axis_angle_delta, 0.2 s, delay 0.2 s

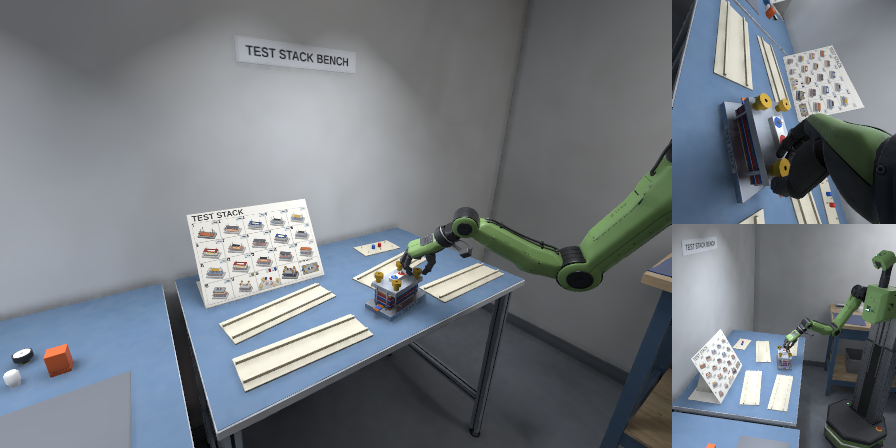R 584 -282 111, 6 -37 -93, 99 16 0, 28, tips 15 25 125, 24 68 126, 7 69 125, -10 41 66. Base. Camera 539 613 559, 32 -89 -32, -94 -34 1

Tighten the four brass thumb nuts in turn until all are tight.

position: 0.0 0.0 -0.1; rotation: 0.51 0.64 -0.57 0.9; gripper: 0.5; thumb: 0.3 2.7 -1.0; index: -0.2 -1.4 -0.4; middle: -0.1 -1.3 -0.5; ring: 0.0 0.0 -0.2
